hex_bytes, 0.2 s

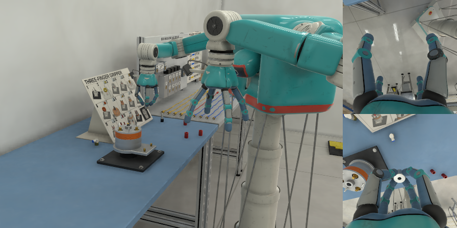R -92 357 1469, -1 100 0, 99 1 11, 17, tips 0 -16 122, 14 0 123, 0 14 123, -15 0 123. L 117 232 826, 0 100 0, -23 0 97, 126, tips 0 73 123, 73 0 123, 0 -73 123, -73 0 123. Base. Camera 536, 1 26 96, 100 -3 0

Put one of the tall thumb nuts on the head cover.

55770F7D6800802367FC0800800800800800800800800800800800800800800800800800800000800800800800800800800800800800800800800800800
